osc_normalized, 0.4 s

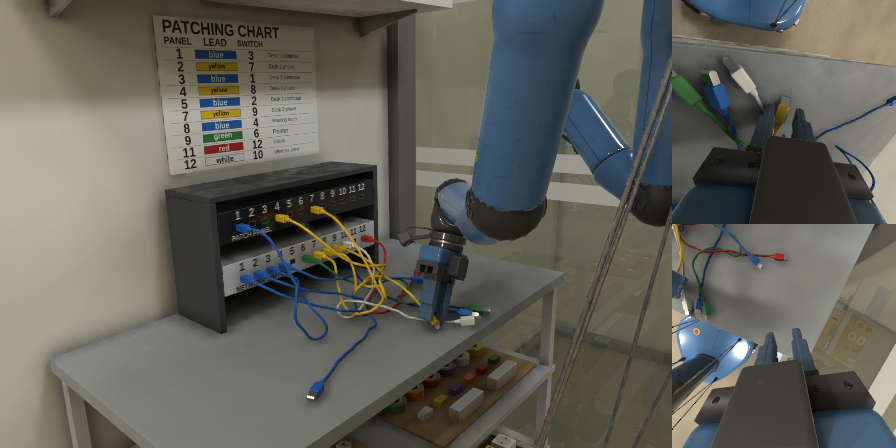R 386 -339 219, 38 7 -92, 56 -81 17, 24. L 387 -38 25, -3 39 -92, 6 92 38, 28. Base. Camera -139 761 437, 67 -70 -24, -73 -69 -4

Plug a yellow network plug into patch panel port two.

[0.000, 0.000, 0.000, 0.000, 0.000, 0.000, 0.49, 0.000, -0.003, -0.010, 0.000, 0.000, 0.000, 0.39, 0.000, 0.000, 0.000]
